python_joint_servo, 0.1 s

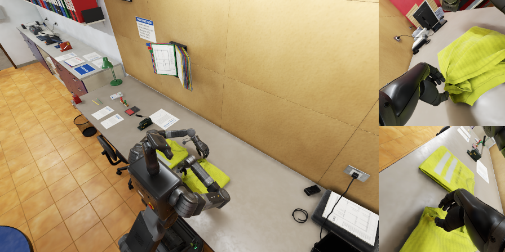R joints 49 10 -72 113 51 -82 -1, 279 105 79, 0 -13 -99, 3 99 -13, 26, tips 15 26 125, 21 68 125, 4 68 125, -13 67 122, -28 70 110. L joints 62 38 -69 79 107 -61 -63, 499 109 78, 0 -16 -99, -2 99 -16, 27, tips 15 -26 124, 21 -67 125, 4 -68 125, -12 -68 121, -27 -70 109. Torso joints 281. Base. Camera -246 -590 1359, 49 55 -68, 71 -70 -6
right.servo_j([0.851, 0.174, -1.254, 1.969, 0.882, -1.430, -0.009])
right.gripper.move(0.026)
right.move_thumb(0.015, 0.026, 0.125)
right.move_index(0.021, 0.068, 0.125)
right.move_middle(0.004, 0.068, 0.125)
right.move_ring(-0.013, 0.067, 0.122)
right.move_little(-0.028, 0.070, 0.110)
left.servo_j([1.088, 0.666, -1.204, 1.386, 1.867, -1.061, -1.107])
left.gripper.move(0.027)
left.move_thumb(0.015, -0.026, 0.124)
left.move_index(0.021, -0.067, 0.125)
left.move_middle(0.004, -0.068, 0.125)
left.move_ring(-0.012, -0.068, 0.121)
left.move_little(-0.027, -0.070, 0.109)
torso.move(0.281)
base.move(0.000, 0.000, 0.000)

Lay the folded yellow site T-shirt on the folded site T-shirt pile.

right.servo_j([0.830, 0.248, -1.182, 2.037, 0.940, -1.348, -0.068])
right.move_index(0.021, 0.067, 0.125)
right.move_middle(0.004, 0.068, 0.126)
left.servo_j([1.199, 0.636, -1.275, 1.450, 1.752, -1.130, -0.934])
left.move_little(-0.028, -0.069, 0.109)
